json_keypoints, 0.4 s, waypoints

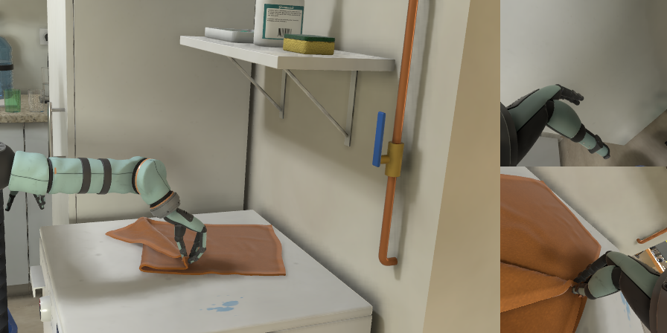R 529 -515 876, 0 0 -100, 93 -36 -1, 0, tips 13 31 105, 18 42 105, 1 42 105. L 236 239 762, 0 0 -100, -100 0 0, 81, tips 13 10 103, 18 -89 104, 3 -89 105. Camera 156 -1658 1390, 39 89 -25, 92 -39 6
{"right": {"points": [529.8, -515.1, 996.1, 519.9, -511.0, 876.2, 538.6, -518.2, 876.1], "thumb": [12.7, 30.6, 105.2], "index": [18.1, 42.3, 105.5], "middle": [1.4, 41.8, 104.8]}, "left": {"points": [236.0, 238.5, 882.3, 185.6, 238.7, 762.3, 286.2, 238.7, 762.3], "thumb": [12.7, 10.2, 103.3], "index": [17.8, -89.0, 104.3], "middle": [3.5, -89.5, 105.3]}}

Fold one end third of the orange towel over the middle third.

{"right": {"points": [529.9, -515.2, 996.1, 505.3, -505.5, 876.2, 553.3, -523.8, 875.9], "thumb": [12.9, 15.7, 103.9], "index": [17.5, 62.7, 104.9], "middle": [3.5, 61.3, 104.8]}, "left": {"points": [236.1, 238.6, 882.2, 185.8, 238.7, 762.2, 286.4, 238.7, 762.3]}}
